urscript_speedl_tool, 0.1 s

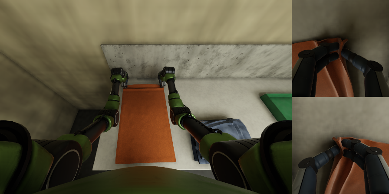R 149 746 616, 1 100 -3, 34 -4 -94, 1, tips 0 -8 142, 12 10 145, -12 10 144. L -195 747 608, -1 100 -4, 25 4 97, 2, tips 0 9 142, 12 -9 144, -12 -10 144. Base. Head 0 57. Camera 771, 0 84 54, 100 0 0

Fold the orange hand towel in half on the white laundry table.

speedl(in_tool([-0.026, 0.071, -0.087, 0.35, 0.05, 0.04]), a=5) # right
rq_move(255) # right
set_thumb([0.000, 0.000, 0.000]) # right
set_index([0.000, 0.000, 0.000]) # right
set_middle([0.000, 0.000, 0.000]) # right
speedl(in_tool([-0.017, -0.067, -0.083, -0.28, -0.06, 0.00]), a=5) # left
rq_move(254) # left
set_thumb([0.000, 0.000, 0.000]) # left
set_index([0.000, 0.000, 0.000]) # left
set_middle([0.000, 0.000, 0.000]) # left
set_base([0.000, 0.000, 0.00])
set_head([0.00, 0.00])
